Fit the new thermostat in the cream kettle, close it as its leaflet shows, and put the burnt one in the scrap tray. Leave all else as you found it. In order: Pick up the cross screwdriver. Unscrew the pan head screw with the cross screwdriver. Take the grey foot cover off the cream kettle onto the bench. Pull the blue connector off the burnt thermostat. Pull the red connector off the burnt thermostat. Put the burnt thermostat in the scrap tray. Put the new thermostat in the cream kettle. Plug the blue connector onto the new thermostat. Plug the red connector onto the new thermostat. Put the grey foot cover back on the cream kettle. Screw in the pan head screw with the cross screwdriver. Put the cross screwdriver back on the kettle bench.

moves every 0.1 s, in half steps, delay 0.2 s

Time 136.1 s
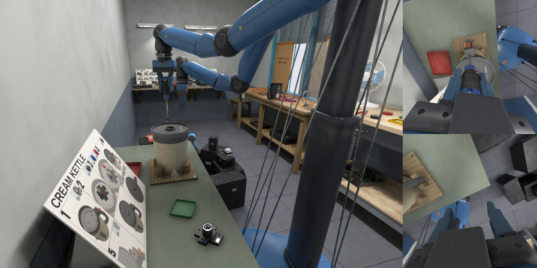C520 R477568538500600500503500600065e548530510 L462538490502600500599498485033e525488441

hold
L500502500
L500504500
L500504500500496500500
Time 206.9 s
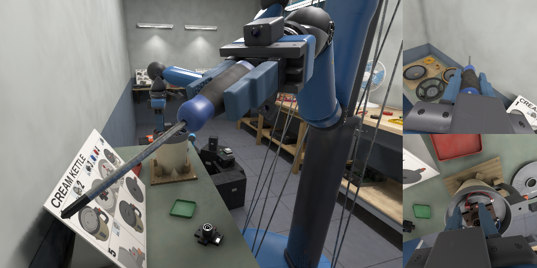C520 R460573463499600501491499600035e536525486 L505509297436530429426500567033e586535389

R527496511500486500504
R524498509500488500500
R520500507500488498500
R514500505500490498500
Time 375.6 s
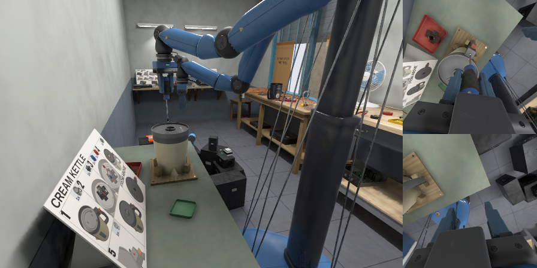C520 R477568538499600500502500600057e548531509 L463539489500600500576499565033e525489440

L500498500500402500500
L500498500500402500500
L500500500500404500500
L500500500500404500500
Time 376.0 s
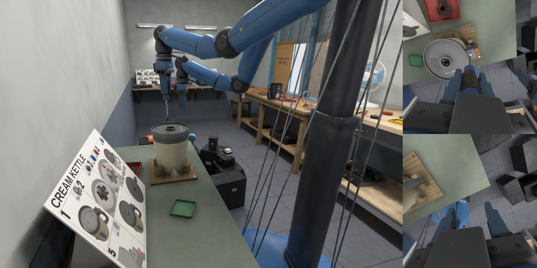C520 R477568538499600500502500600057e548531509 L463539488500600500512500599033e525489440

L500498500500404500500
L500498500500404500500
L500498500500404500500
L504498502500406502500
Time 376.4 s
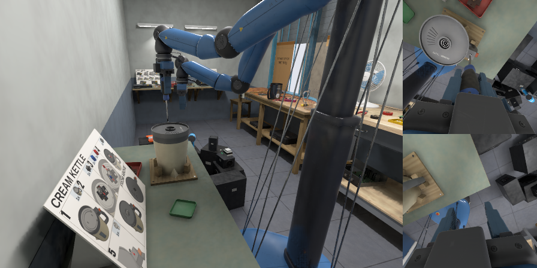C520 R477568538499600500502500600057e548531509 L463539489500600500443500582033e525489440

L504498500500416502500
L502500500500432500500
L500500500500448500500
L500500500500464500500
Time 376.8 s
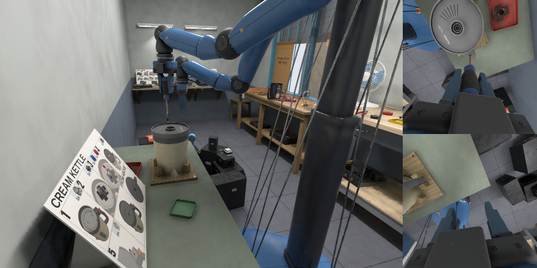C520 R477568538499600500502500600057e548531509 L464539489499600500404499529033e526490440

L500500500500482500500
L500500500500494500500
L500502500
L502504500
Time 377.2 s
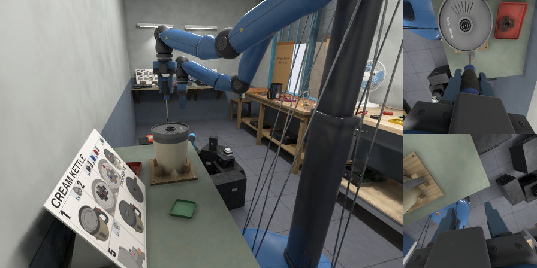C520 R477568538499600500502500600057e548531509 L464539489499600500400499506033e526490440

L502504500
L502506500
hold
hold
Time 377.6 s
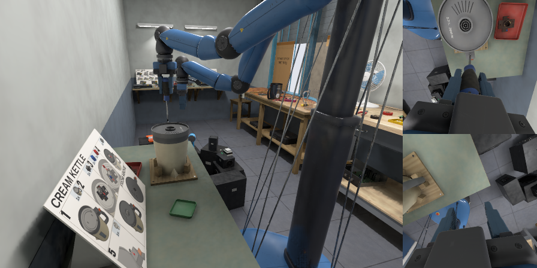C520 R477567538499600500502500600057e548531509 L464540489499600500400499506033e526490440

L502504500500508500500
L502506500500520500500
L498506500500536498500
L498506500500552498500
L502508500500566500500
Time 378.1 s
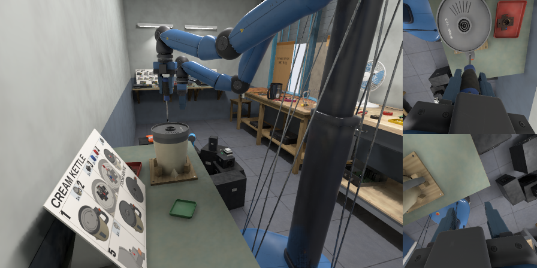C520 R477568538499600500502500600057e548531509 L464540489499600500401499513033e526490440

L502508500500578500500
L500508500500584498500
L500508498500586498500
L500506500500586498500
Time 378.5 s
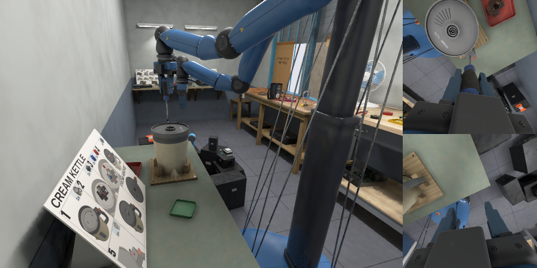C520 R477567538499600500502500600057e548531509 L464540489499600500418499557033e526490440

L502506498500584500500
L502508498500584500500
L500508498500586498500
L500506498500586498500
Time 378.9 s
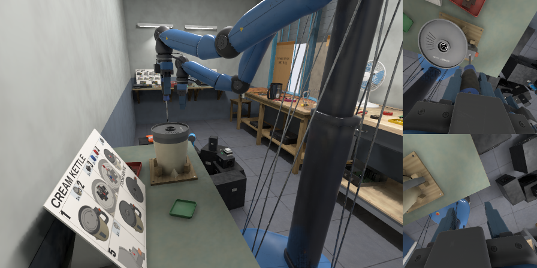C520 R477568538499600500502500600057e548531509 L463540489499600500468499595033e526490440

L502506498500584500500
L502508498500584500500
L502508500498586500500
L502508500498586500500
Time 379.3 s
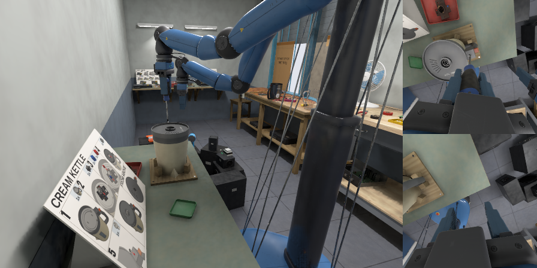C520 R477567538499600500502500600057e548531509 L463540489499600501531499595033e526490440

L500508500498586498500
L500508498500586498500
L500508498500584498500
L502508496500584500500
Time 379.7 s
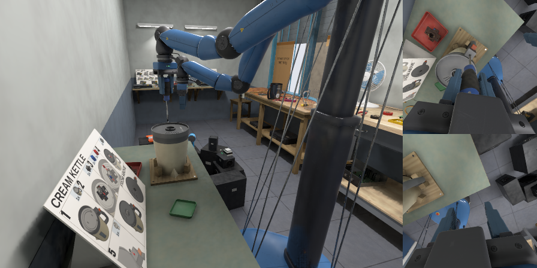C520 R477567538499600500502500600057e548531509 L463540489500600501582500558033e525489440

L502508500498586500500
L502506500498586500500
L502508500498586500500
L498508498500584498500
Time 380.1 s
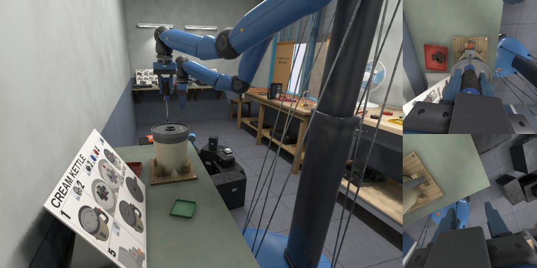C520 R477567538499600500502500600057e548531509 L462540489500600501600500497033e525490440

L498508498500584498500
L500508498500586500500
L500508498500586500500
L500508498500586500500
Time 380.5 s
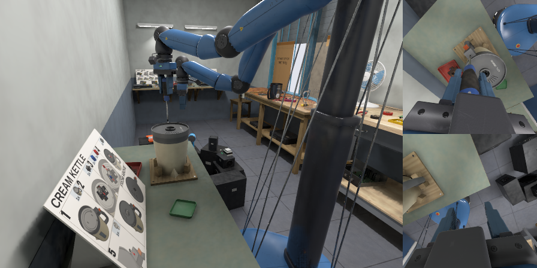C520 R477567538499600500502500600057e548531509 L462540490501600500579499438033e525489440

L500506498500582500500
L502508500498574502500
L500508500498564500500
L500508498500550500500
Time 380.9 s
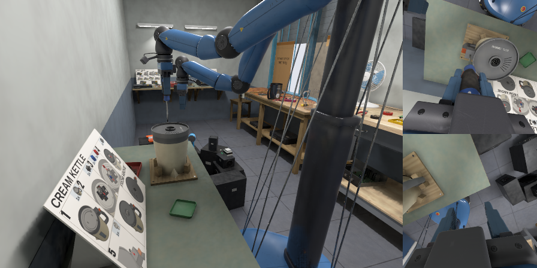C520 R477567538499600500502500600057e548531509 L463540490501600500527500404033e525489440

L500508498500534500500
L500506498500518500500
hold
hold
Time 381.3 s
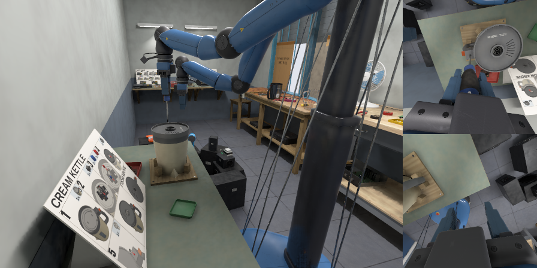C520 R477567538499600500502500600057e548531509 L463540490500600500489500401033e525490440

L500504498
L500500498
L500496498
L500494502498498500500
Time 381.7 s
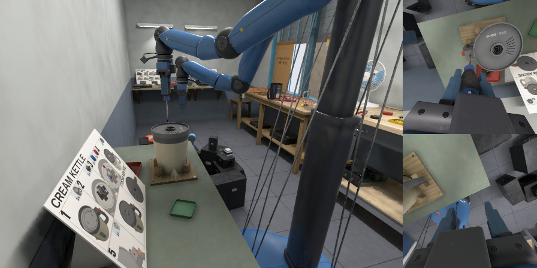C520 R477567538499600500502500600057e548531509 L463540490500600500487500401033e526490440

L500494500498486500500
L500496498500472500500
L500498500500456500500
L500498500500440500500
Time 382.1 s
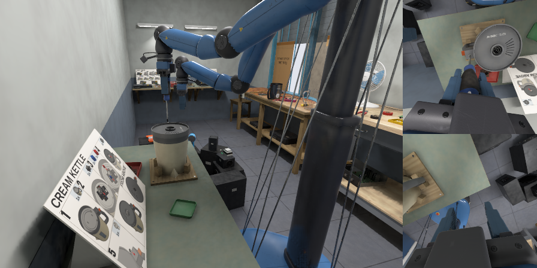C520 R477568538499600500502500600057e548531509 L463539490501600499494499400033e525489440

L504498500500424502500
L500500500500412500500
L502500500500406500500
L502498500500404500500
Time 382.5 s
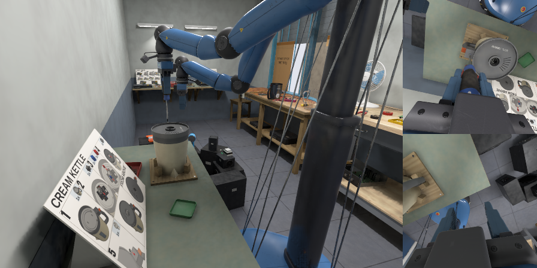C520 R477568538499600500502500600057e548531509 L463539490500600500543500410033e526490440

L502500500500404500500
L500498500500404500500
L500498500500404500500
L500498500500404500500
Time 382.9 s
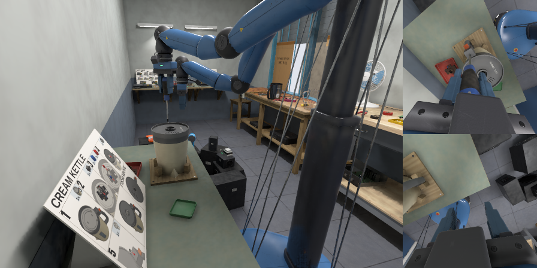C520 R477568538499600500502500600057e548531509 L463539490501600500592499462033e526489440

L500498500500404500500
L500498500500402500500
L500498500500404500500
L500498500500404500500
